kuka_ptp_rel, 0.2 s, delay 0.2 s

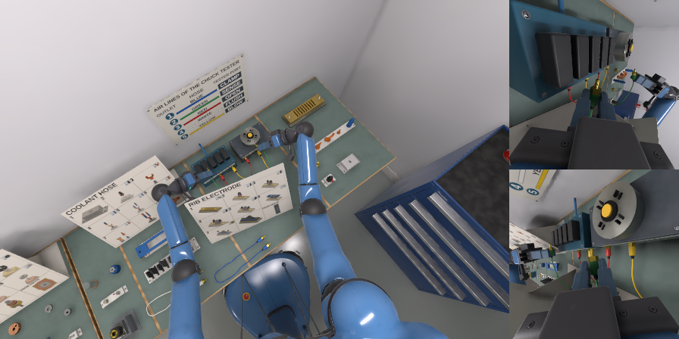R joints 22 41 65 52 -99 -15, 689 -278 163, 31 71 -63, 22 -70 -68, 16. L joints -3 38 62 57 -84 6, 684 -6 139, 15 -84 -52, -7 -53 85, 16. Torso joints 651. Base. Camera 275 -96 1157, 31 -10 -94, -43 -90 -5

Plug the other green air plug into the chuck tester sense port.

R: PTP_REL {A1 0.34, A2 -0.43, A3 -2.61, A4 1.98, A5 0.80, A6 -3.28}
R: GRIP(0.3)
L: PTP_REL {A1 -0.52, A2 -2.77, A3 -1.95, A4 1.09, A5 4.54, A6 -1.39}
L: GRIP(0.2)
